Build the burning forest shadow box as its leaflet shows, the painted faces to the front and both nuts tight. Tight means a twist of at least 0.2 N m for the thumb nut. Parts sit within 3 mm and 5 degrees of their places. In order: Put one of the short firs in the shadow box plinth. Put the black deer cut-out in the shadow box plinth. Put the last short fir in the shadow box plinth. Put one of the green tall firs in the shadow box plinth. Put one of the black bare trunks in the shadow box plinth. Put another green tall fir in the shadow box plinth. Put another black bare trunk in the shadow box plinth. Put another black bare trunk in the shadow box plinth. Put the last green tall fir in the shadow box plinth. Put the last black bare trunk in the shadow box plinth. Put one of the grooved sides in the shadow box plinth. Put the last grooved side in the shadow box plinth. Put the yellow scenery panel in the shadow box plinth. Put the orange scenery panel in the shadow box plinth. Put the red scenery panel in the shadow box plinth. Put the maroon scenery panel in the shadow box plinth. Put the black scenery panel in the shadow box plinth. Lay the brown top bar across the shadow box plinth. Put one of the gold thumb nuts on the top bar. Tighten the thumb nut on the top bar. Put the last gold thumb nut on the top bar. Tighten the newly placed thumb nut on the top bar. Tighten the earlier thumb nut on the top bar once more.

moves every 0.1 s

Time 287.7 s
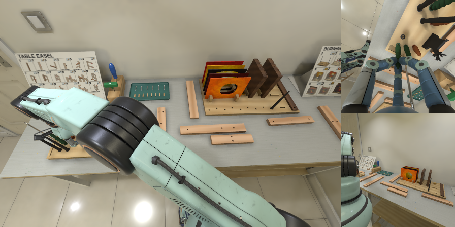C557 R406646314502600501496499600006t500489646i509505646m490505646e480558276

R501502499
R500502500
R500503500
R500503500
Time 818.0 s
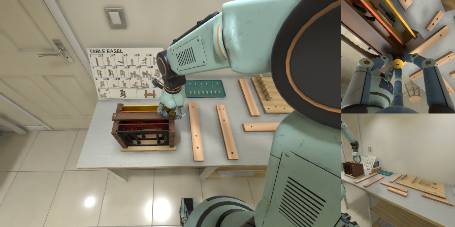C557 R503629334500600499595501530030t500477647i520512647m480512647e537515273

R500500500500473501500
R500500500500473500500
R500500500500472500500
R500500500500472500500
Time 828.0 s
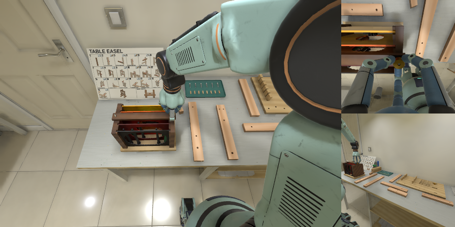C557 R502629334499600499588500452021t500484646i517508647m482510647e537515273

Rt500498500i502501500m498501500
Rt500496500i504503500m496502500
Rt500496500
Rt500497500m498501500
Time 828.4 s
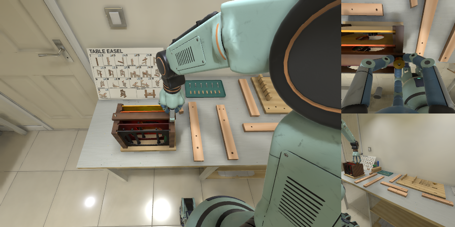C557 R502629334499600499588500452028t500480647i520510647m479512647e537515273

Rt500497500m500499500
Ri500501500m501499500
Rt500498500
hold
hold
Ri499500500
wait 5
R500500500500494500500
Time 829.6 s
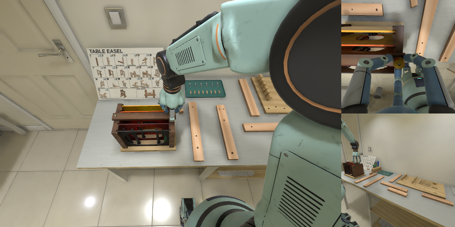C557 R502629334499600499588500452030t500477647i520511647m480511647e537515273

R500500500500483500500
R501500500500475500500
R501500500500473501500
R501500500500472501500
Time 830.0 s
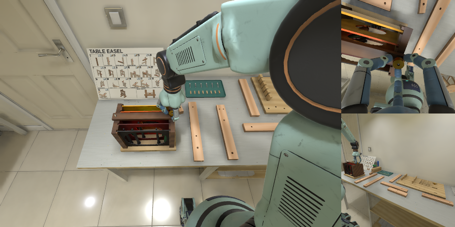C557 R502629334499600499598501482030t500477647i520511647m480511647e537515273

R501500500501472500500
R500500500501472500500
R500500500500473500500
R500500500500473501500
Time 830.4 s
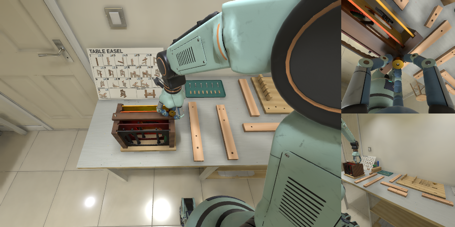C557 R502629334499600499597501524030t500477647i520511647m480511647e537515273

R500500500500473501500
R501500500500472500500
R500500501500472500500
R500500501500472500500
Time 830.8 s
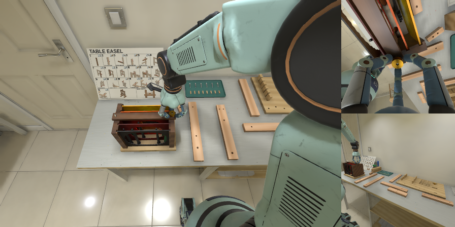C557 R503629334499600499578501562030t500477647i520511647m480511647e537515273

R500500500500473501500
R501500499500472501500
R501500500501472500500
R500500500501472500500
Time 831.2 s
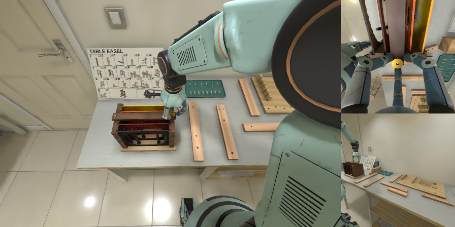C557 R503629334499600499547501588030t500477647i520511647m480511647e537515273

R499500500500472500500
R500500500500473500500
R500500500500473501500
R500500500500473501500
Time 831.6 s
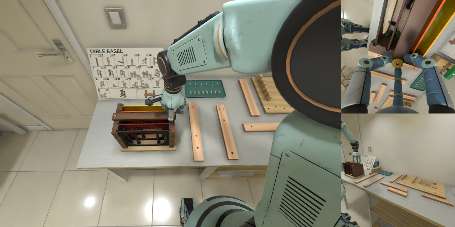C557 R503629334499600499507501600030t500477647i520511647m480511647e537515273

R500500500500472500500
R500500500500472500500
R500500500500472500500
R500500500500473500500
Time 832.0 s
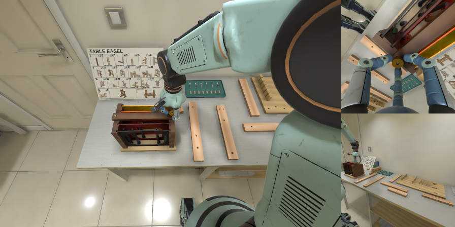C557 R502629334499600498465501594030t500477647i520511647m480511647e537515273

R500500500500473501500
R500500500501473501500
R500500500501472500500
R500500500500472500500
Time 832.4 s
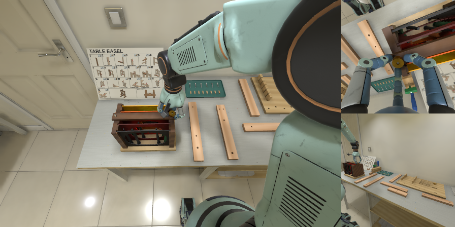C557 R502629334499600499430500572030t500477647i520511647m480511647e537515273

R500500500500472500500
R500500500500479500500
R500500500500490500500
hold
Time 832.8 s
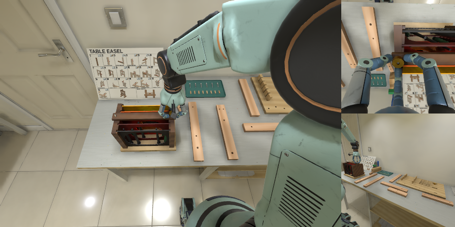C557 R502629334499600498412500548030t500477647i520511647m480511647e537515273

hold
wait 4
Rt500505500i495497500m505497500
hold
Rt500505500i494497500m505497500
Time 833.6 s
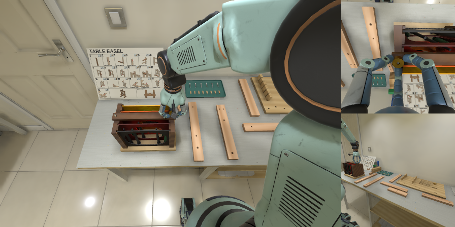C557 R502629334499600498412500548024t500480647i518510648m483509647e537515273

Rt500500499i499500499m505497500
R500500500t500502499i497498498m502499499
Rt500505498i492495496m506497497
Rt500507498i490494496m507496496
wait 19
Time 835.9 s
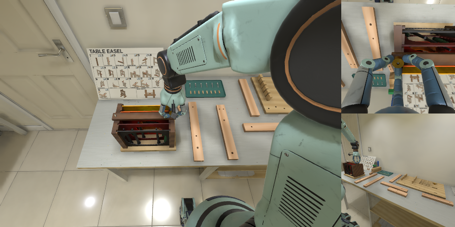C557 R502629334499600498412500548022t500481647i517510647m485509647e537515273

R500500500500507500500
R500500500500520500500
R500500500500530500500
R500500500500532500500
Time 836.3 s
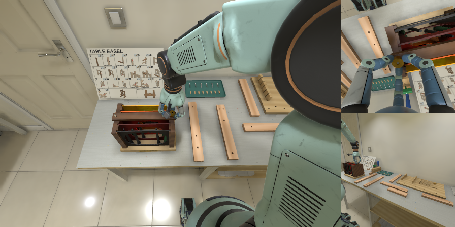C557 R502629334499600499432500573021t500481647i517508647m486511647e537515273

R500500500500533500500i491498497m505493497
R500500500499533499500
R500500500499533499500t500507497i490500496m503489496
R499500501500533500500
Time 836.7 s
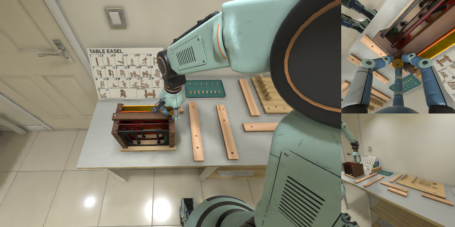C557 R502629334499600498474501597021t500480647i517507647m485510647e537515273

R500500500500533500500i490501497m504492497
R501500500500533500500i491502498
R500500500500533500500i494498498
R499500500500532499500i494496497m505491496
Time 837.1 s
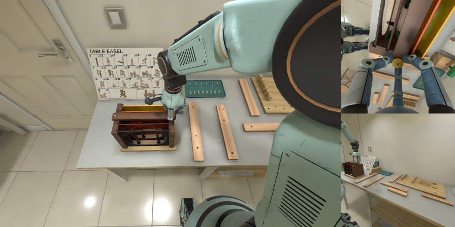C557 R503629334499600499523501597021t500480647i516510647m484508647e537515273

R499500500500487500500
hold
Ri493496497m508496496
Rt500507497i494495497m509499497
hold
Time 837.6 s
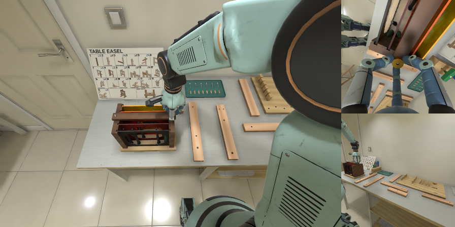C557 R502629334499600499506501600021t500481647i514511647m483505647e537515273

Rt500504499i497497499m505499499
Rt500499500i500499500m500499500
Rt500498500i502501500m498500500
Rt500496500i504502500m496502500
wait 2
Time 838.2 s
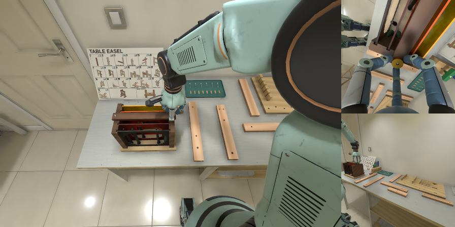C557 R502629334499600499506501600030t500476647i518513647m478507647e537515273

Ri502500500m500503500
Rm501504500
hold
Rt500501500i501499500
hold
Rm500501500
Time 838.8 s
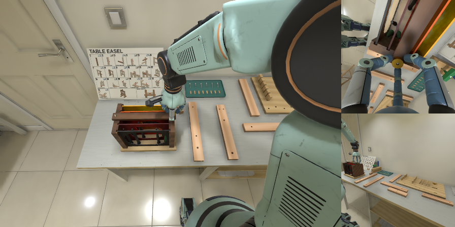C557 R502629334499600499506501600030t500477647i520512647m480511647e537515273

hold
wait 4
R500500500500493500500
R500500500500480500500
R500500500500472500500
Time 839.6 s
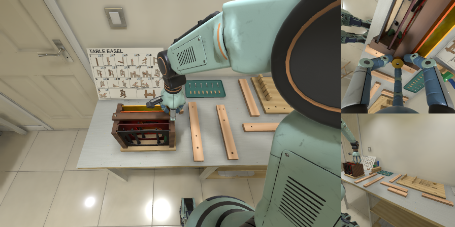C557 R502629334499600499492501600030t500477647i520512647m480512647e537515273

R501500500500470501500
R501500500500469501500
R500500500501470500500
R500500500501476500500
